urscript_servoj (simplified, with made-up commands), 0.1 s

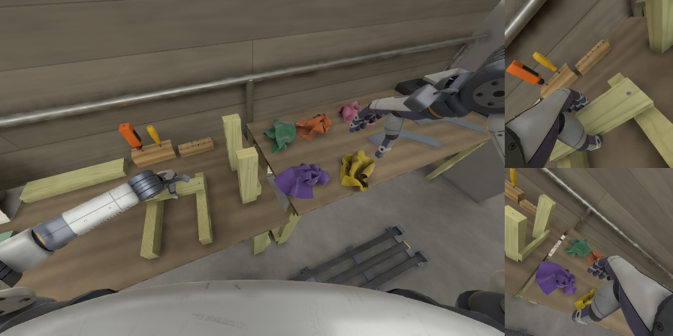R joints 46 65 -14 130 75 -97 32, 446 -290 394, 0 0 -100, 97 26 0, 80, tips 16 -1 125, 21 94 125, 4 95 125, -13 95 122, -28 95 107. L joints 21 61 -47 116 21 -67 69, 490 317 77, 0 0 -100, -97 -26 0, 60, tips 17 -11 125, 21 -85 126, 4 -85 126, -12 -95 121, -27 -94 108. Torso joints 741. Base. Head 0 52. Camera 125 0 686, 62 0 -79, 0 -100 0
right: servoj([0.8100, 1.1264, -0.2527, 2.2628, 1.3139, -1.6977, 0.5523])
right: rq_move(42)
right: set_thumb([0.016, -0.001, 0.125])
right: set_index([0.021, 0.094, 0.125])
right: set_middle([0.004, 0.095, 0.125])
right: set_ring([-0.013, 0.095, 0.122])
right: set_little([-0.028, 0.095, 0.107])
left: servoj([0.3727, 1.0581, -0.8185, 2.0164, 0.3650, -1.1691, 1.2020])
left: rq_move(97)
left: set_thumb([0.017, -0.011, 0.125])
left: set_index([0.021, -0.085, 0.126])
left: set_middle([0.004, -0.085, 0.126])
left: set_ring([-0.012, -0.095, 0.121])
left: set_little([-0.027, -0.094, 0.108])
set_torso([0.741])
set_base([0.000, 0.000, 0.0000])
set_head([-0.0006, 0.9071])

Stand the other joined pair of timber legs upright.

right: servoj([0.8103, 1.1256, -0.2537, 2.2613, 1.3131, -1.6974, 0.5513])
right: rq_move(41)
right: set_thumb([0.015, -0.002, 0.125])
right: set_middle([0.004, 0.094, 0.126])
right: set_little([-0.028, 0.096, 0.107])
left: servoj([0.3733, 1.0571, -0.8191, 2.0159, 0.3660, -1.1698, 1.2014])
left: rq_move(139)
left: set_thumb([0.023, -0.057, 0.113])
left: set_index([0.021, -0.080, 0.125])
left: set_middle([0.004, -0.080, 0.125])
left: set_ring([-0.012, -0.094, 0.121])
left: set_little([-0.027, -0.096, 0.107])
set_base([0.000, 0.000, 0.0003])
set_head([-0.0029, 0.9071])
